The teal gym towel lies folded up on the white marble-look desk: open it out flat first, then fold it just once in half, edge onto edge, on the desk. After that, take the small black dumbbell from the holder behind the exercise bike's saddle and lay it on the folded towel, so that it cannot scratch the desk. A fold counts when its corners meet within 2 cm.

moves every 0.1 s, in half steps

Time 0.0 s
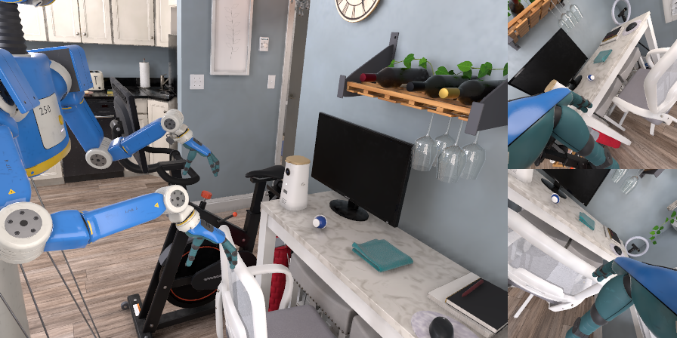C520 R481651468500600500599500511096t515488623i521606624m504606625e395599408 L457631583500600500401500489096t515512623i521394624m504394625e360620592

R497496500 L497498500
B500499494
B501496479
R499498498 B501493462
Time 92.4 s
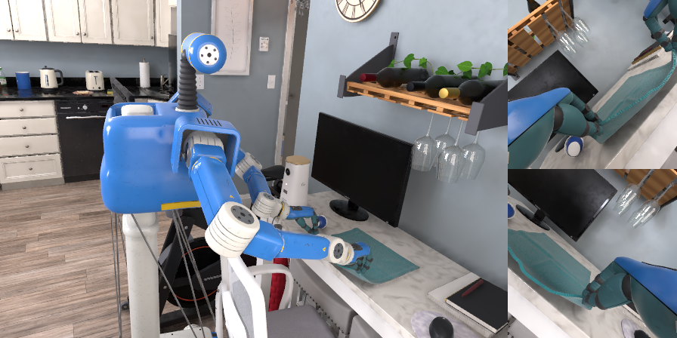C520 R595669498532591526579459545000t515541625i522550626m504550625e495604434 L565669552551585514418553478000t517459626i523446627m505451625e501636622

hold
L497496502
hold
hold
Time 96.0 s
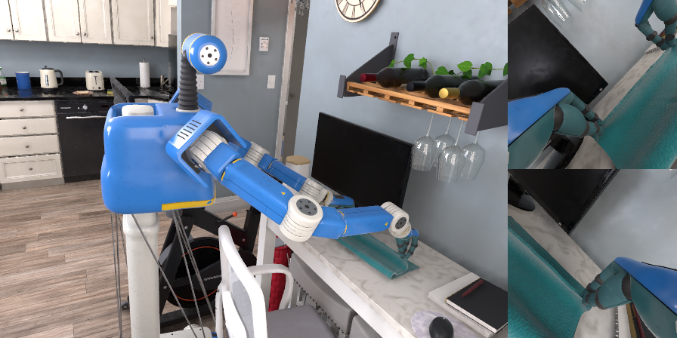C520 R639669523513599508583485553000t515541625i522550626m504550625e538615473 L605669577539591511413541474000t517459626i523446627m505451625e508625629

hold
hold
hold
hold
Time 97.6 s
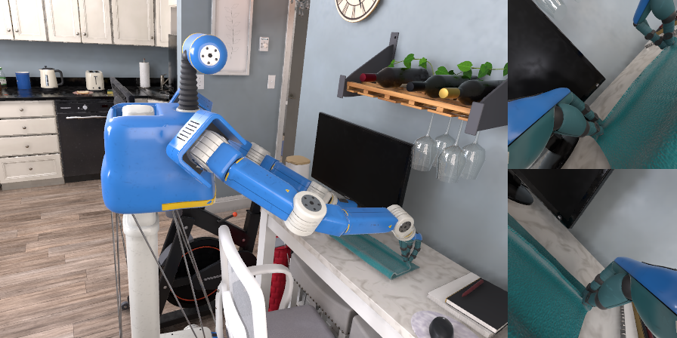C520 R644675526509599506584489554000t515541625i522550626m504550625e542616482 L609674579537592511411538474000t517459626i523446627m505451625e509625625

R503518508498500504500 L504518505
R502516506497500502500 L502518506500500503500
R500510503 L501510504
hold
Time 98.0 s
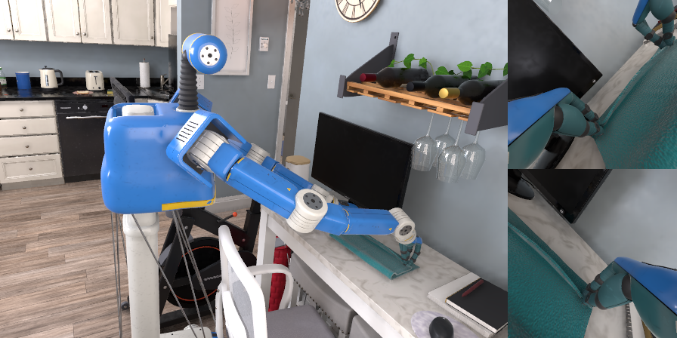C520 R645678527508600505584491554000t515541625i521550626m504550625e544616487 L610678580535593511411537474000t517459626i523446627m505451625e509625623

hold
hold
hold
hold
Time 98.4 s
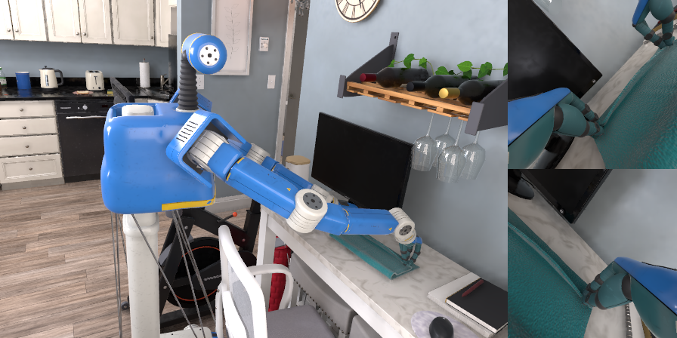C520 R645678527508600505584491554000t515541625i521550626m504550625e544616487 L610678580535593511411537474000t517459626i523446627m505451625e509625623

R496496501
hold
hold
R500496503 L502498506
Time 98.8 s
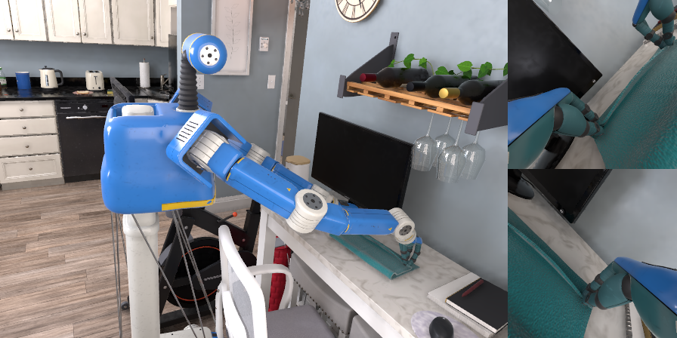C520 R645678527508600505584491554000t515541625i521550626m504550625e544616487 L610678580535593511411537474000t517459626i523446627m505451625e509625623

R502496506 L506498508
R506498508 L509498508499500498500
R507500510 L510498510
R507498510 L510498510
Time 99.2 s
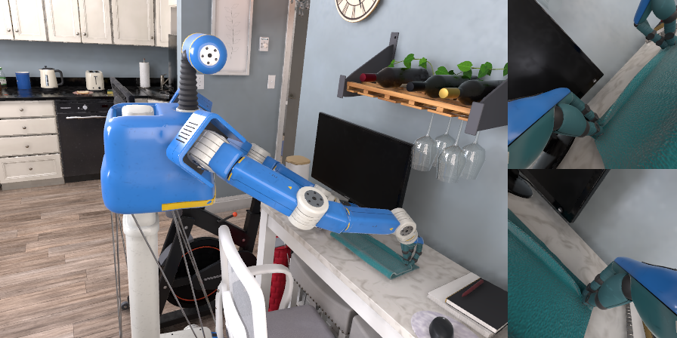C520 R647679528508600505584491554000t515541625i522550626m504550625e545616491 L613678582536593511411537474000t517459626i523446627m505451625e509625623

R506496508500502500500 L509498508
L505496506
R497496502500500500500
R496494501
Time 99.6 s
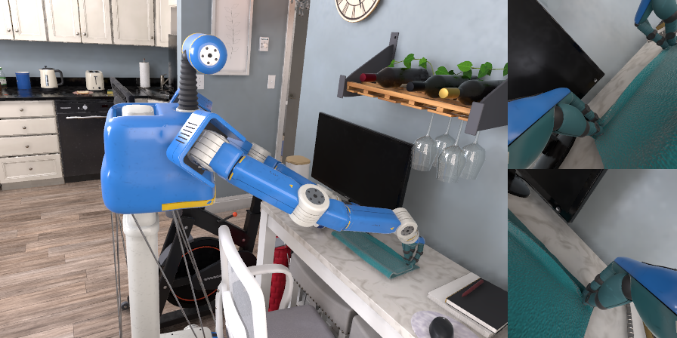C520 R648679529507600505584491553000t515541625i522550626m504550625e546615494 L614678583536593511411537474000t517459626i523446627m505451625e509624622

hold
hold
hold
hold
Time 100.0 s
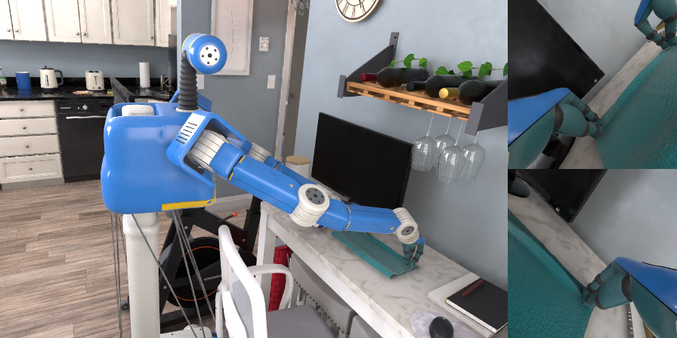C520 R648679529507600505584491554000t515541625i522550626m504550625e546615494 L614678583536593511411537474000t517459626i523446627m505451625e509624622

hold
hold
hold
hold
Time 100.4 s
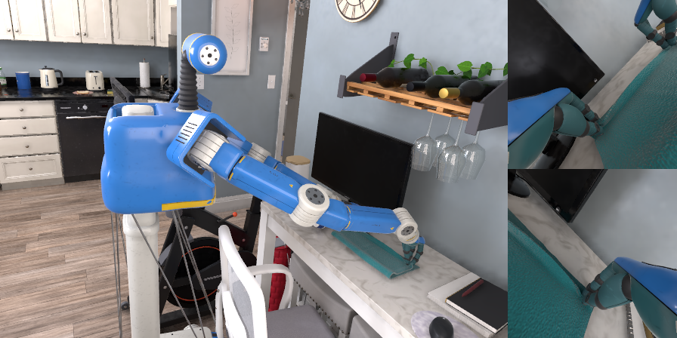C520 R648679529507600505584491554000t515541625i522550626m504550625e546615494 L614678583536593511411537473000t517459626i523446627m505451625e509624622

hold
hold
hold
hold
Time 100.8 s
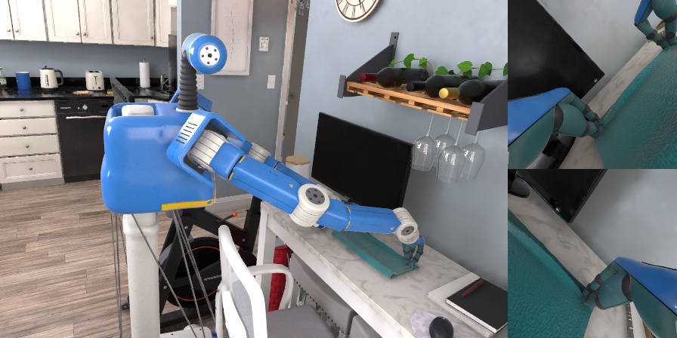C520 R648679529507600505584491553000t515541625i522550626m504550625e546615494 L614678583536593511411537473000t517459626i523446627m505451625e509624622

hold
R493484500 L496488501
R492470499 L496476501
R489456496500502497500 L494460502
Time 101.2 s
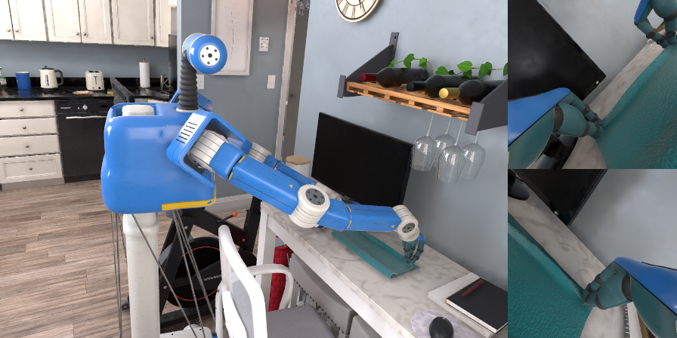C520 R647675528507600505584491553000t515541625i522550626m504550625e546614492 L614676583536593511411537473000t517459626i523446627m505451625e509624623

R486446495502502496500 L493450500e508480517
R484442495502502496500 L490446497
R482440493504502495500 L489446496500500497500
R478444491504502495500e486484453 L485448494
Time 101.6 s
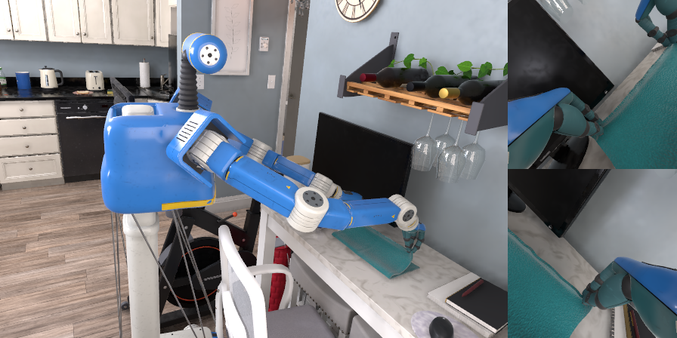C520 R645664527511599506585487552000t515541625i522550626m504550625e543612481 L613665582537592511412539474000t517459626i523446627m505451625e511620627

R474446489505500494500e484482449 L482450496500500497500
R471448489505500494500 L480450493500500497500
R470450488505502494500 L478454491
R475456491504502495500 L481460492500500497500
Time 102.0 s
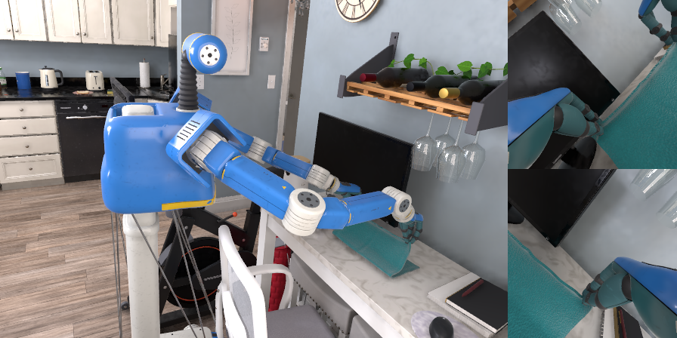C520 R640654524516598510584481550000t515541625i522550626m504550625e539609470 L609656580538592511412540474000t517459626i523446627m505451625e511619630

R482470493502500496500 L486470495
R490482497 L492482499
R496492501502500499500
R497496502
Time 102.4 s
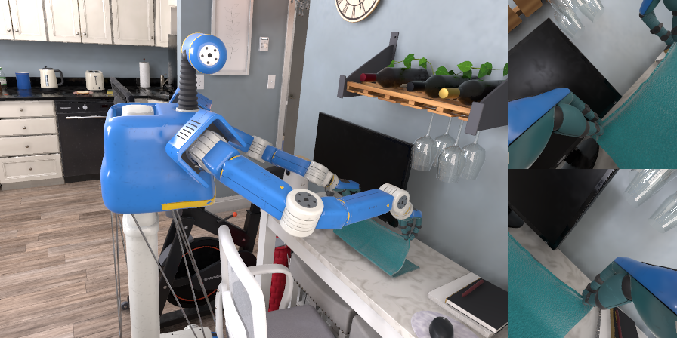C520 R639651524518598511584479550000t515541625i522550626m504550625e537607467 L608653579539591511412541474000t517459626i523446627m505451625e511618631

hold
hold
hold
hold
